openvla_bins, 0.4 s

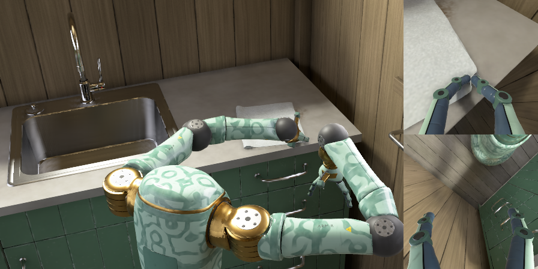R 309 154 1376, 7 85 52, -86 -21 47, 83, tips 0 -50 96, 0 49 97. L 301 14 1733, 41 16 90, 88 19 -43, 0, tips 0 6 97, 0 -5 98. Camera 1856, -7 -85 -52

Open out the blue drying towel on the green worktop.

128 128 128 128 128 128 255 128 128 128 128 128 128 127 126 127 128 128 128 1 128 117 122 128 142 119
